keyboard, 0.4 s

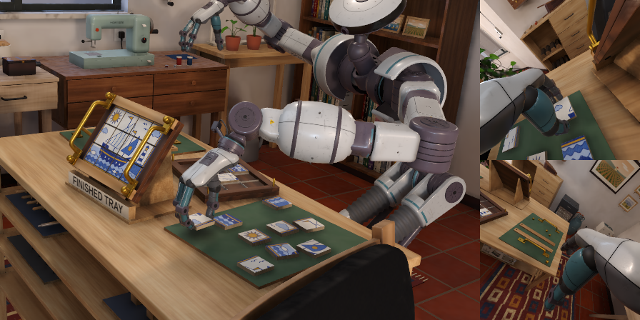R -103 399 2404, 0 100 0, -84 0 -55, 119, tips 21 -14 152, 30 130 154, 6 130 155. L -52 642 1444, 0 100 0, 71 0 70, 54, tips 21 -20 153, 30 -94 155, 6 -94 155. Base. Camera 693, 2 32 95, 100 -8 0

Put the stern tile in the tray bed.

L> d12 r6 w20 e1 x15
